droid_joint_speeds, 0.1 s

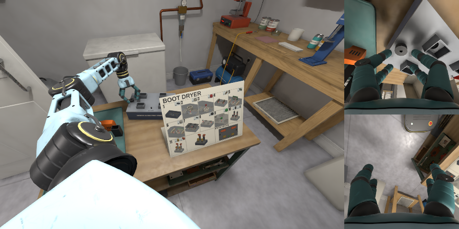R joints -11 131 25 120 -49 79 129, 382 -259 314, 0 0 -100, 0 100 0, 112, tips 19 -66 131, 19 66 131, -19 66 131, -19 -66 131. L joints 31 77 -27 55 -90 98 -41, 372 612 112, -6 -26 -96, 97 -24 0, 39, tips 19 27 131, 19 -28 131, -19 -27 131, -19 27 131. Torso joints 705. Base. Head 42 48. Camera 111 54 603, 49 45 -75, 67 -74 0

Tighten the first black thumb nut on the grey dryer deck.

[0.00, 0.00, 0.00, 0.00, 0.00, 0.00, 0.00, 0.00, 0.000, 0.000, 0.000, 0.000, 0.000, 0.000, 0.000, 0.000, 0.000, 0.000, 0.000, 0.000, -0.23, 0.13, 0.05, 0.11, 0.26, -0.25, 0.68, 0.65, 0.000, 0.000, 0.000, 0.000, 0.000, 0.000, 0.000, 0.000, 0.000, 0.000, 0.000, 0.000, 0.000, 0.000, 0.000, 0.00, 0.00, 0.00]
